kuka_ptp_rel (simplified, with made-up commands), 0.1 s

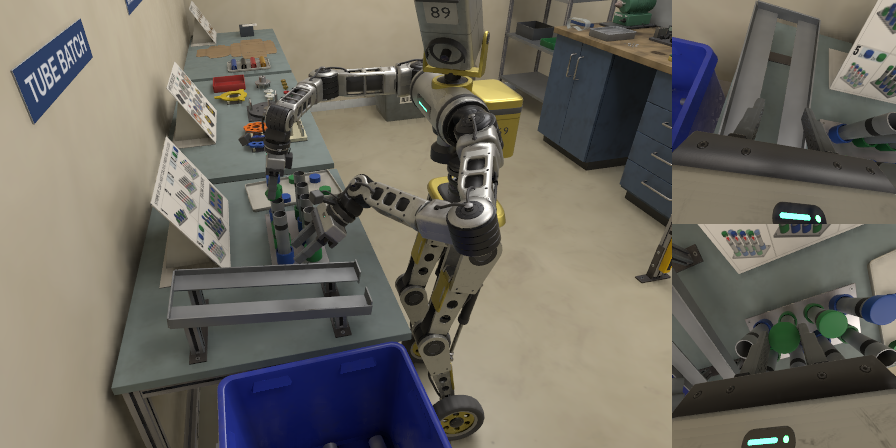R joints 90 7 -89 72 79 -86 67, 531 13 1025, 21 0 -98, -2 -100 0, 40. L joints 66 70 -84 130 24 -66 78, 476 266 1000, 76 5 -65, 6 -100 0, 53. Torso joints 469. Base. Camera 482 1165 1665, -9 -83 -55, -99 13 -4

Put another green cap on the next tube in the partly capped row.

R: PTP_REL {A1 -0.26, A2 -0.03, A3 -0.12, A4 -0.06, A5 -0.20, A6 0.22, A7 0.01}
R: GRIP(30.6)
